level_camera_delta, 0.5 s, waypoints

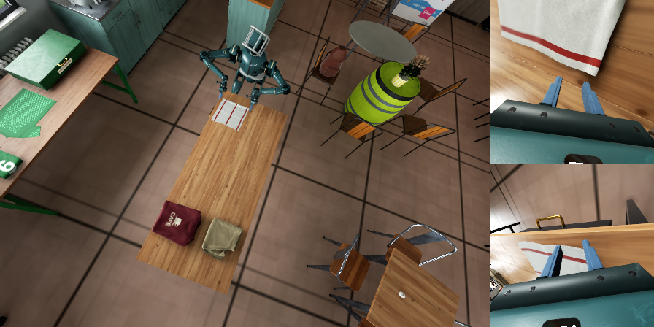R 7 1899 1487, -17 88 -45, 30 48 82, 39. L 347 1899 1360, -16 88 -44, 31 47 82, 38. Base. Camera 2724, 14 93 35, 99 -15 0

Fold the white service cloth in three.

R490460430531500488520 L460460440531500488521 B500500500
